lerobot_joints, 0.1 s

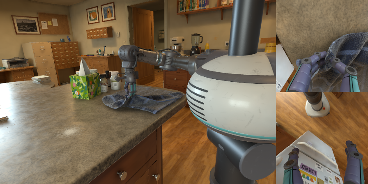R joints 149 -8 56 82 -22 -75 -30, 270 55 1099, 0 0 -100, 0 100 0, 83, tips 0 -50 96, 8 49 97, -8 49 97. L joints 101 99 -114 115 87 -102 84, -239 321 988, -2 2 -100, -47 88 3, 2, tips 0 17 95, 8 4 95, -8 4 95. Torso joints 329. Camera -282 -329 1197, 11 95 -28, 99 -13 -5
{"right_j1.pos": 149.4, "right_j2.pos": -7.7, "right_j3.pos": 56.5, "right_j4.pos": 82.4, "right_j5.pos": -22.0, "right_j6.pos": -74.8, "right_j7.pos": -30.0, "right_grip.pos": 100, "right_thumb_x.pos": 0.0, "right_thumb_y.pos": -49.8, "right_thumb_z.pos": 96.1, "right_index_x.pos": 7.6, "right_index_y.pos": 49.0, "right_index_z.pos": 96.9, "right_middle_x.pos": -7.6, "right_middle_y.pos": 49.0, "right_middle_z.pos": 96.9, "left_j1.pos": 101.2, "left_j2.pos": 99.2, "left_j3.pos": -114.4, "left_j4.pos": 115.0, "left_j5.pos": 87.4, "left_j6.pos": -102.5, "left_j7.pos": 84.2, "left_grip.pos": 2, "left_thumb_x.pos": 0.0, "left_thumb_y.pos": 16.9, "left_thumb_z.pos": 94.9, "left_index_x.pos": 7.6, "left_index_y.pos": 3.7, "left_index_z.pos": 94.7, "left_middle_x.pos": -7.6, "left_middle_y.pos": 4.0, "left_middle_z.pos": 95.1, "t1.pos": 328.7}

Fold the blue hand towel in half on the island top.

{"right_j1.pos": 149.4, "right_j2.pos": -7.7, "right_j3.pos": 56.5, "right_j4.pos": 82.4, "right_j5.pos": -22.0, "right_j6.pos": -74.8, "right_j7.pos": -30.0, "right_grip.pos": 100, "right_thumb_x.pos": 0.0, "right_thumb_y.pos": -49.8, "right_thumb_z.pos": 96.1, "right_index_x.pos": 7.6, "right_index_y.pos": 49.0, "right_index_z.pos": 96.9, "right_middle_x.pos": -7.6, "right_middle_y.pos": 49.0, "right_middle_z.pos": 96.9, "left_j1.pos": 98.3, "left_j2.pos": 94.1, "left_j3.pos": -115.4, "left_j4.pos": 113.1, "left_j5.pos": 89.2, "left_j6.pos": -104.6, "left_j7.pos": 87.6, "left_grip.pos": 0, "left_thumb_x.pos": 0.0, "left_thumb_y.pos": 0.7, "left_thumb_z.pos": 88.4, "left_index_x.pos": 7.6, "left_index_y.pos": 14.7, "left_index_z.pos": 87.7, "left_middle_x.pos": -7.6, "left_middle_y.pos": 14.8, "left_middle_z.pos": 87.9, "t1.pos": 328.7}
